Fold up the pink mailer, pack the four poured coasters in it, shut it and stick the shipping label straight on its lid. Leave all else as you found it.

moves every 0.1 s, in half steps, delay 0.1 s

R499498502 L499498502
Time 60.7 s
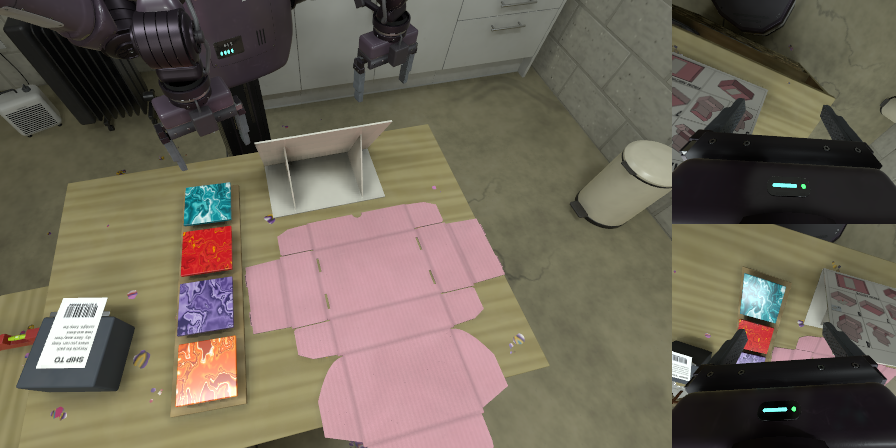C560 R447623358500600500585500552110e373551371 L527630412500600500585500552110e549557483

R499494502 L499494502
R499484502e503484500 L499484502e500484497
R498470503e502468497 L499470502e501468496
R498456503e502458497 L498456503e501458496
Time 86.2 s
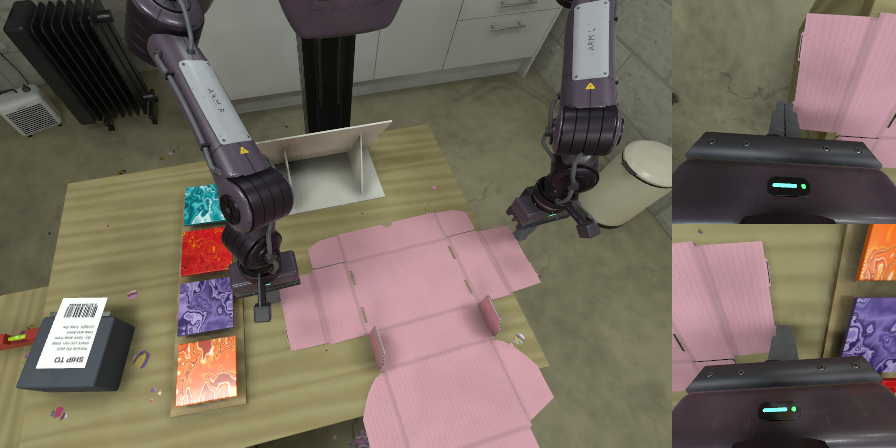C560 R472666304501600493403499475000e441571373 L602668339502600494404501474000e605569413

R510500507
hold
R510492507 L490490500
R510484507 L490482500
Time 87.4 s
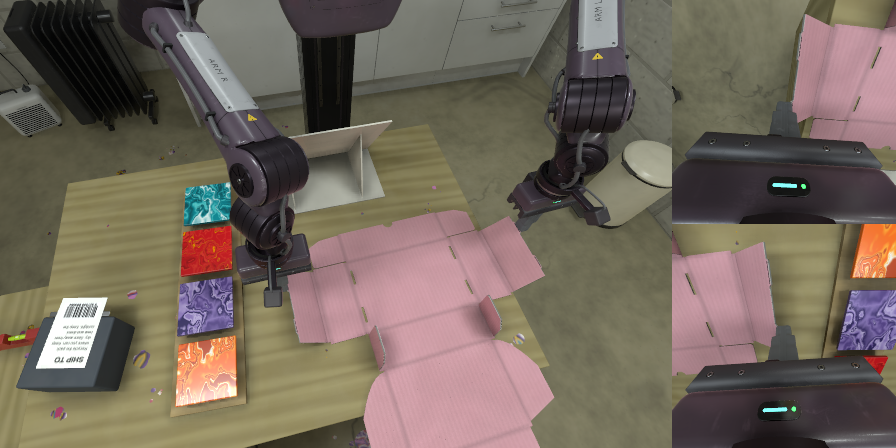C560 R479652305500600492403498476000e442564373 L595653337503600494404501474000e602562412

R512508507 L494506501499500502500
R477524497 L527524511
R453526489 L546528515
R456518489498500499500 L543520520499494502500
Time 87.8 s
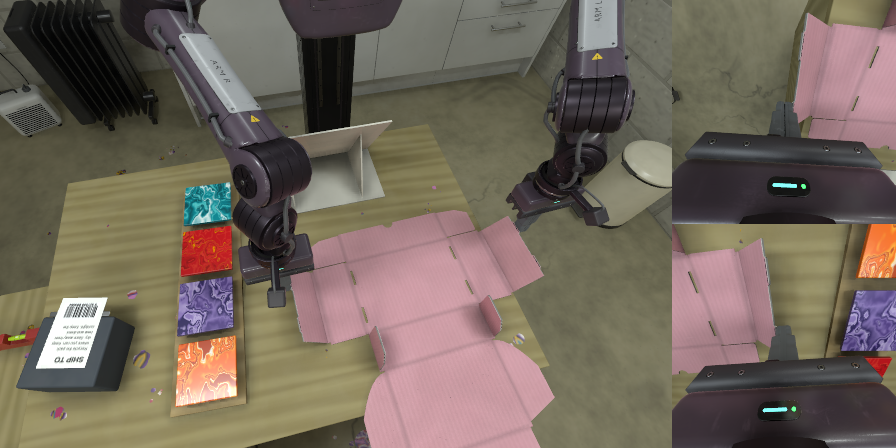C560 R477655305501600493403499475000e442565373 L597655337502600494404501474000e603563413

R492484494492498497500 L499490532500466503500
R538452499486498495540e496472505 L447462543500434503500
R573458500484498495540 L410466545502420501500e499488502
R595484497482498497540 L396488541503420502500e481488485
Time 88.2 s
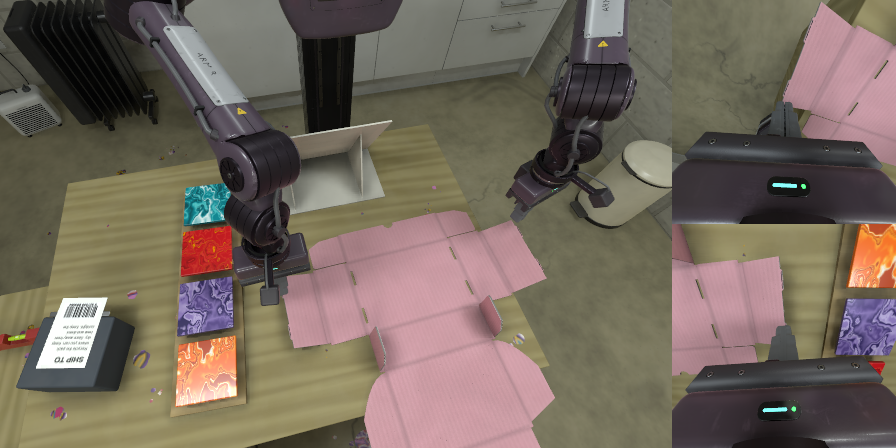C560 R482650303504599484404500473000e439561374 L590652346503600495423499436000e609562418

R605498494484498495540 L389500536502420504500e473486479
R608498494484498495540 L388504538502418504500e468488476
R605496497484498495540 L387504540502418504500e463496472
R604496499482498494540 L392512536502418504500e460502470
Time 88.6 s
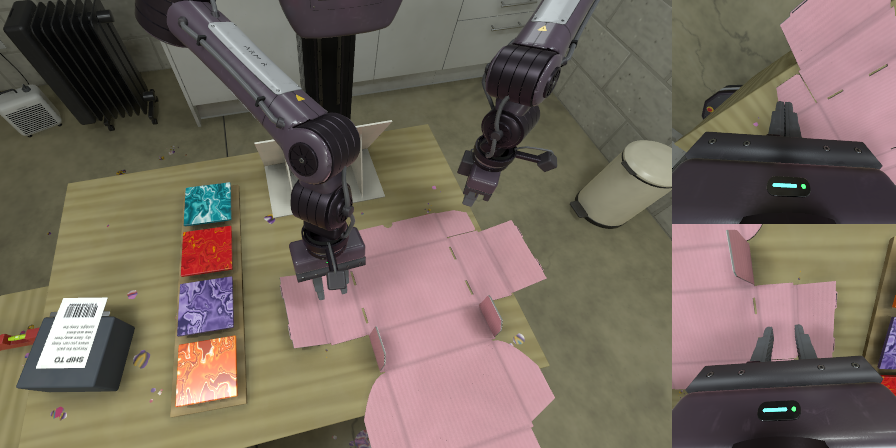C560 R506650301508596472404500472045e451563373 L565653354502600498475498403000e603559413

R601508496482498494540 L410544522502418504500e455526463
R596524493484496495540 L431568505502424504500e459552464
R583552490484496495537 L463550499502454504500e473542477
R566566490484498495500 L490516500502484501500
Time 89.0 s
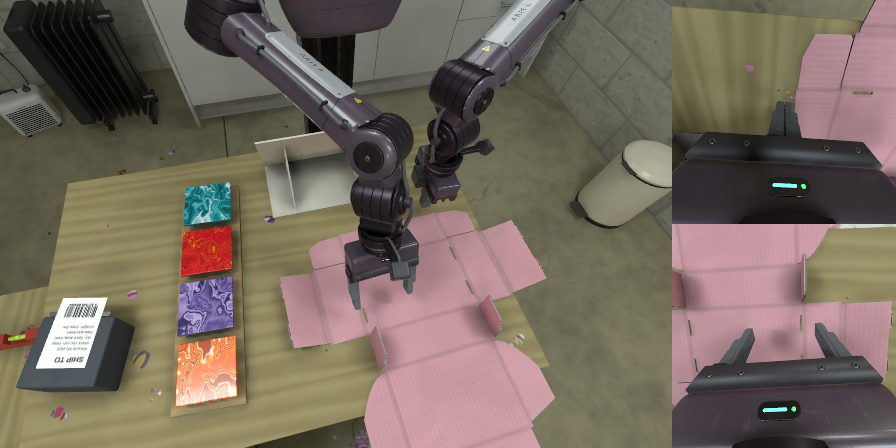C560 R527656298512591461405500470102e466569374 L550663356501600500525500403000e596566407

R534544498490500497500
R508510503494500498500
hold
hold
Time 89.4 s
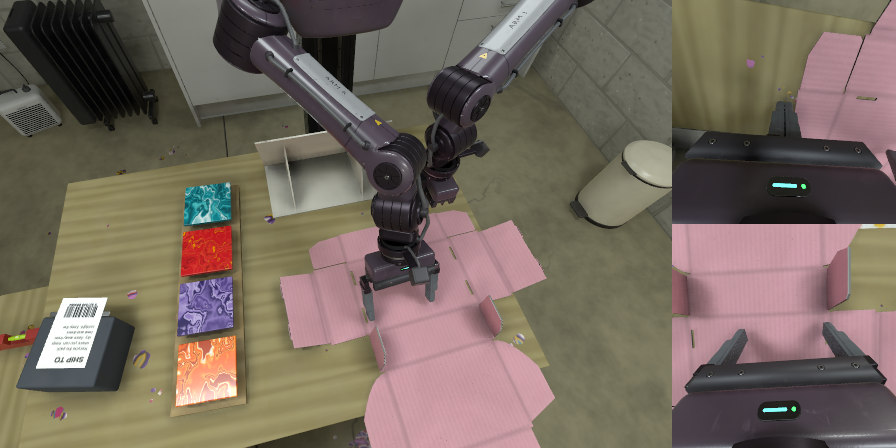C560 R532662298513589456405499470110e470574375 L550663356501600500527500404000e596566407

hold
hold
R496500502
R494500501 L499498502
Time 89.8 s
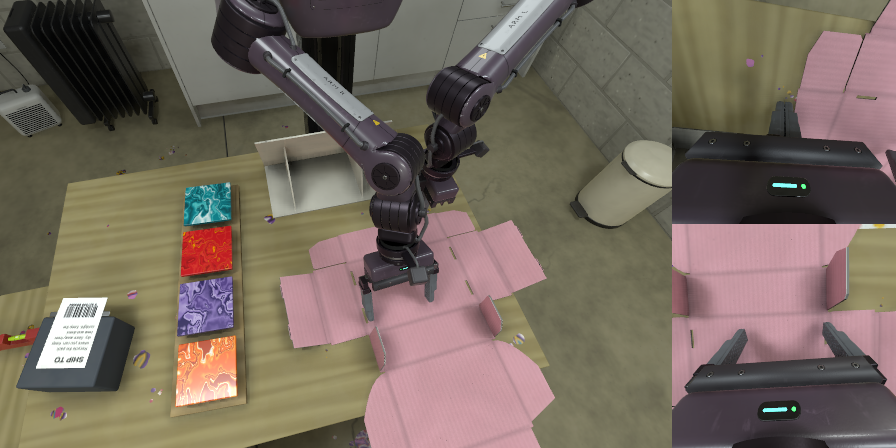C560 R532662298513589456405499470110e469574375 L550663356501600500527500404000e596566407

hold
hold
hold
R499508502 L503508500
R500516500 L504514498
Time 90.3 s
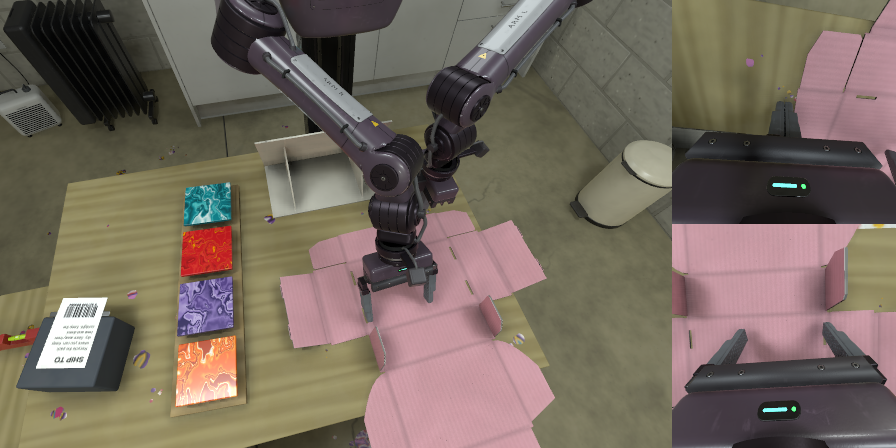C560 R532662297513589456405500470110e470575375 L550664356501600500526500404000e595566407

R500516500 L502512497
R499512502 L500506497
R496518505 L500502500
R495528506 L502502497
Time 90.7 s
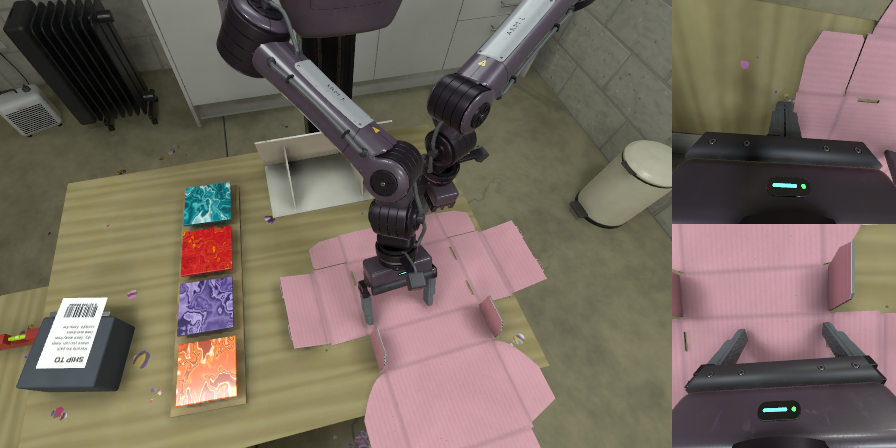C560 R532665297514589456405500470110e471577375 L551666355501600500526500404000e595568407

R495540506 L502504491
R495548506 L501504488
R495550506 L504504485
L503504482
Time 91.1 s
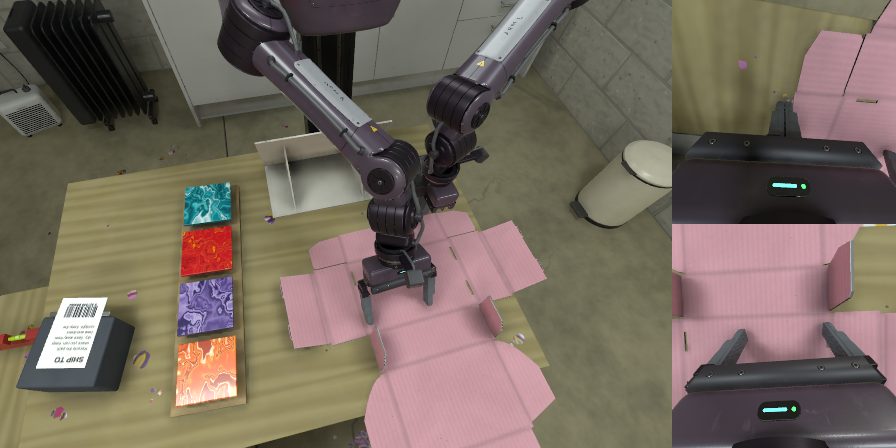C560 R532665297515588454405500470110e471577376 L551666354501600500526500404000e594568406

L502502484
L502500484
L504494485497500500500
L502488484
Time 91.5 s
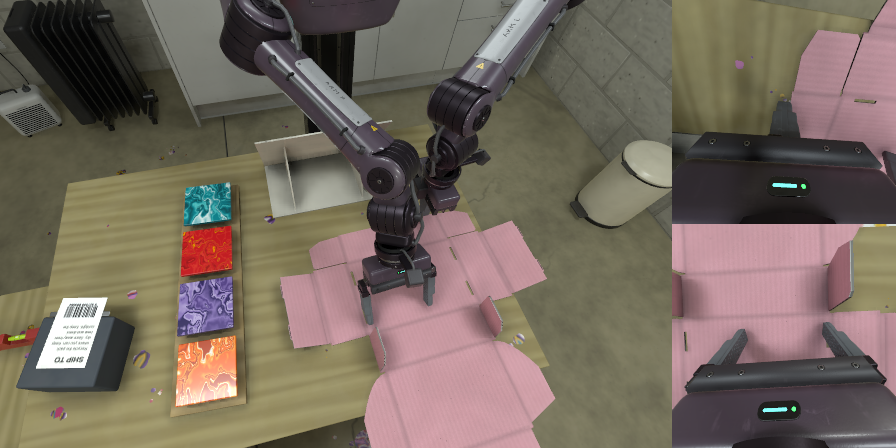C560 R532665297515587454405500470110e472578376 L551666354500600501526501404000e593568405

L502480484
L501474483
L501470478496500505500
L501472478495500506500
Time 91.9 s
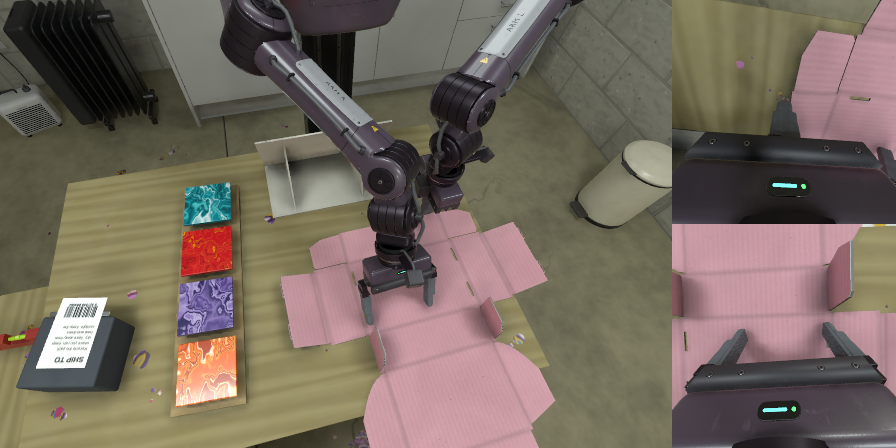C560 R532665297514587454404500471110e472578376 L552662353500600501526501404000e593566406

L496488492496500502500
L492510507498500496500
L492524514
L495532514
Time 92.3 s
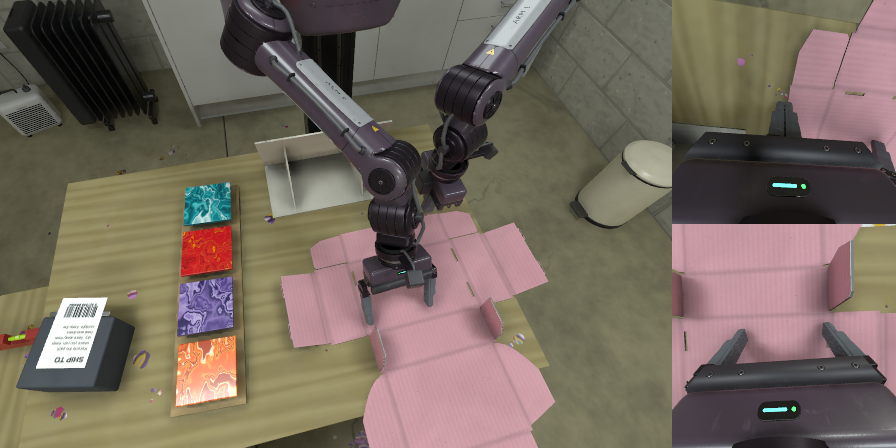C560 R532665296514587454404500471110e472578376 L551661353499600500526500404000e594566406

L500522500
L504510488
L505504481
L503502480
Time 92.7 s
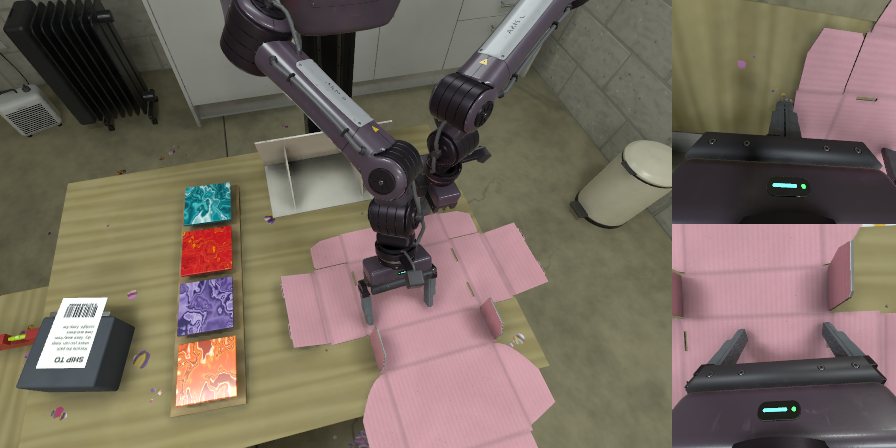C560 R532665296514587454404500471110e472578376 L552665353500600500526500404000e594569406

L502494481
L504486478
L505476474495498504500
L504468468493500510500e511478508
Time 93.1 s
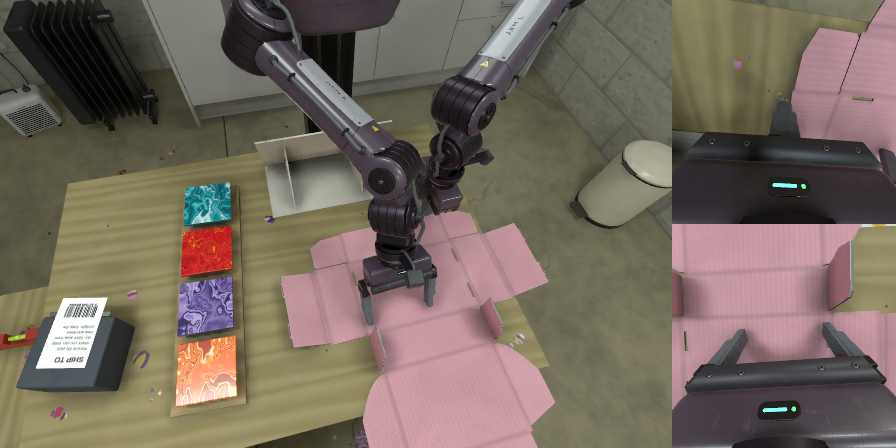C560 R532665296514587453404500471110e472578376 L552664352500600502526502404000e593568406

L508460456492500514500e513478510
L508458446492500517500
L510464434488498519500
L513476427488498519500
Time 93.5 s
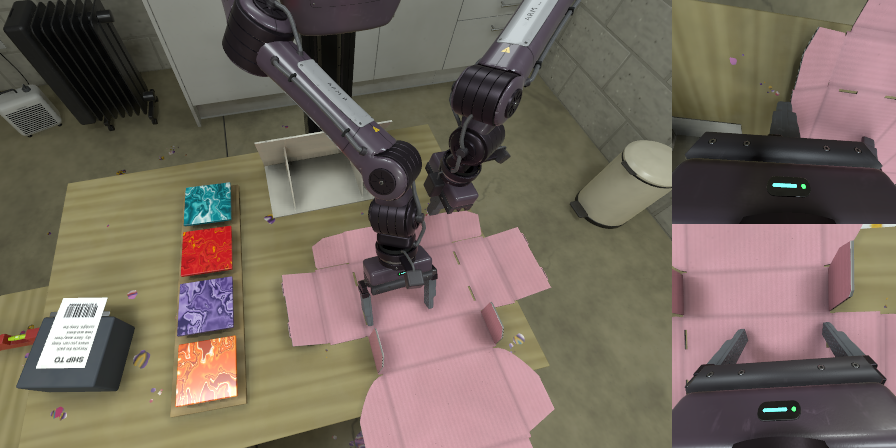C560 R532665296514587452404500473110e472579376 L554655347489599500526503403000e596564408

L516498427489500517500
L514520435492500514500
L512534444
L511530453498498503500
